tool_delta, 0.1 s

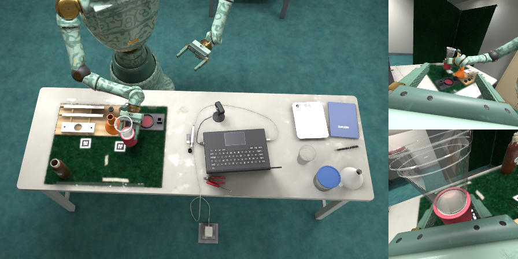R -333 1679 747, -19 40 -90, -98 2 22, 71. L -37 1546 1098, -67 -2 -74, -74 -1 67, 110. Base. Camera 1801, 0 91 42, 100 0 0

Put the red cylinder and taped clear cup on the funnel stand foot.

R481483461516500493490 L500500500500500500500 B500500500
